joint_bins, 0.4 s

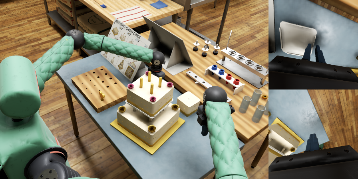R joints 115 62 -103 112 -77 93 -115, 697 -344 265, 0 0 -100, -26 -97 0, 0. L joints 94 37 -105 82 95 -78 50, 908 225 36, 0 0 -100, 10 -99 0, 16. Torso joints 539. Base. Camera 16 -749 1151, 45 60 -66, 81 -59 1

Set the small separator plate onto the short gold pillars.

128 128 128 128 128 128 128 0 126 128 128 127 127 129 128 37 128 128 128 128
